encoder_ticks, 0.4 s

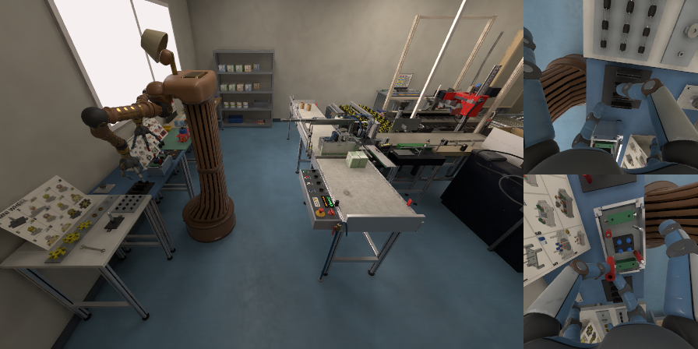R joints 27 85 -105 128 77 -82 -22, 447 -1 281, 0 -1 -100, -58 82 -1, 13, tips 0 -15 178, 115 0 177, 0 17 178, -123 0 175. L joints 73 104 -136 137 62 -50 -59, 386 388 195, 0 0 -100, 61 79 0, 37, tips 0 28 178, 146 0 158, 0 -28 179, -146 0 157. Torso joints 527. Base. Camera -602 1650 1101, -1 -82 -58, -100 1 0
2352,3019,853,3506,2925,1118,1795,13,0,-15,178,115,0,177,0,17,178,-123,0,175,2878,3228,502,3610,2756,1483,1382,37,0,28,178,146,0,158,0,-28,179,-146,0,157,527,0,0,2048

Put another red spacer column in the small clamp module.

2276,2997,847,3456,2910,1128,1841,0,0,1,169,116,0,177,0,-8,163,-129,0,170,2878,3229,504,3613,2755,1482,1385,37,0,28,178,145,0,158,0,-28,179,-146,0,157,526,0,0,2048
